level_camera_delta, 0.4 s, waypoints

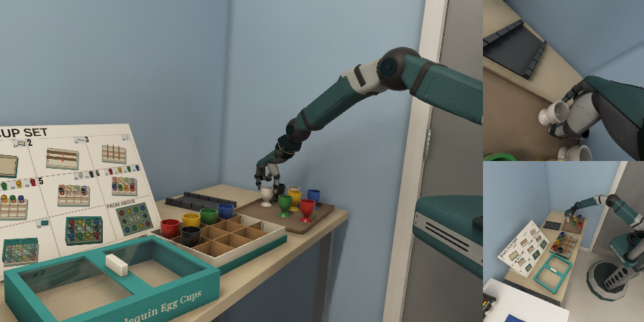R 105 292 1240, 7 99 7, -69 0 73, 35, tips 15 12 124, 15 81 125, 7 43 74. Base. Camera 354, 1 16 99, 100 -6 0

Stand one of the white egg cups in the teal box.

R500500500500500500489t500508500i500491500m500500500 B500500500
